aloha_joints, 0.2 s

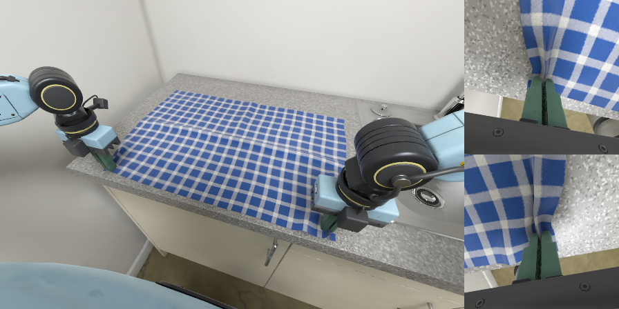R joints 113 30 -122 129 -87 63 -88, 315 -113 15, 1 0 -100, 1 -100 0, 2. L joints 78 91 -86 122 87 -84 33, 311 428 14, -1 -1 -100, 3 -100 1, 3. Torso joints 273. Camera 97 24 395, 66 21 -72, 30 -95 0
[1.363, 1.580, -1.494, 2.135, 1.514, -1.462, 0.582, 0.03, 1.965, 0.526, -2.126, 2.250, -1.516, 1.093, -1.539, 0.02, 0.273]

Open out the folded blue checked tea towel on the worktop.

[1.361, 1.587, -1.492, 2.122, 1.517, -1.461, 0.564, 0.20, 1.965, 0.543, -2.133, 2.255, -1.522, 1.093, -1.550, 0.20, 0.273]
